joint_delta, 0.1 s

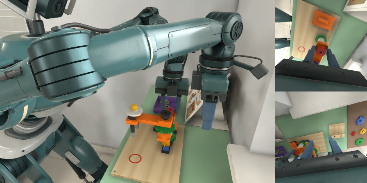R joints 113 18 -102 68 -68 94 -131, 540 -92 991, 0 0 -100, -1 -100 0, 50. L joints 116 30 -116 104 110 -73 161, 436 109 884, 0 0 -100, 100 9 0, 39. Torso joints 281. Base. Camera 483 -530 1253, -23 88 -42, 97 25 0

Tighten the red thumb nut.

L499500500500500500500483 B500500500
